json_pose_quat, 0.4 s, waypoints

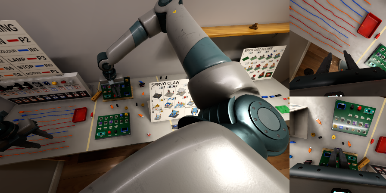R 564 -105 151, 0 -1 -100, 38 92 -1, 10. L 505 355 127, 0 0 -100, 27 -96 0, 50. Base. Head -33 54. Camera 117 -39 691, 49 -32 -81, -55 -84 0
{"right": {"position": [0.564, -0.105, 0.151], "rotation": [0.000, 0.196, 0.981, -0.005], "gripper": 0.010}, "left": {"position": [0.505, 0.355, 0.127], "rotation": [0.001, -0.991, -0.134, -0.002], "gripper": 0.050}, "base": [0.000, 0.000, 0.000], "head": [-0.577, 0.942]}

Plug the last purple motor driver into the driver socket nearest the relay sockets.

{"right": {"position": [0.473, -0.027, 0.097], "rotation": [-0.002, 0.218, 0.976, -0.003], "gripper": 0.000}}
